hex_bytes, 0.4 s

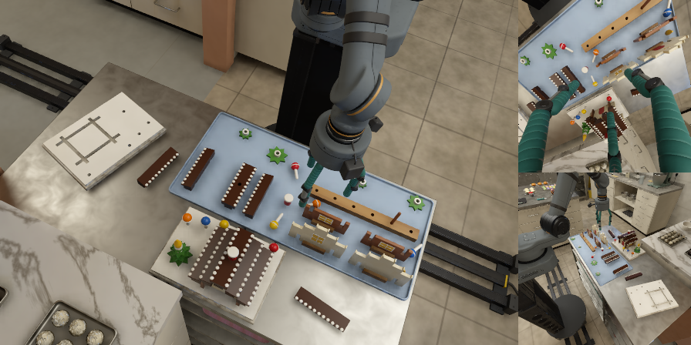R 197 787 455, 0 100 0, 97 0 -23, 100. Base. Camera 1008, 7 85 52, 100 -8 0

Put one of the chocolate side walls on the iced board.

83B8898D1805800482AB3800800800
